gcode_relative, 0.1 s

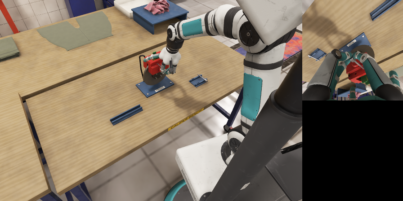R 594 89 222, 24 8 -97, 93 26 25, 151, tips 0 -16 146, 12 -3 149, 69 94 130, -69 95 130, -13 -4 150. Base. Camera -167 412 892, 64 -20 -74, -32 -95 -2

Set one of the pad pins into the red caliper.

G91 G1 X1.8 Y0.7 Z-0.3 A0.0 B0.0 C0.0 S151.2
